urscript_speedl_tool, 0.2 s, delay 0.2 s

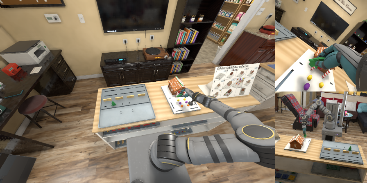R 353 586 467, -26 91 33, -13 -37 92, 2, tips 13 32 104, 19 47 105, 5 46 106. Base. Camera 1555, 0 76 65, 100 0 0

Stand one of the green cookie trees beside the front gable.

speedl(in_tool([-0.242, 0.019, 0.046, -0.11, 0.04, 0.00]), a=5)
rq_move(255)
set_thumb([0.000, 0.000, 0.000])
set_index([0.000, 0.000, 0.000])
set_middle([0.000, 0.000, 0.000])
set_base([0.000, 0.000, 0.00])
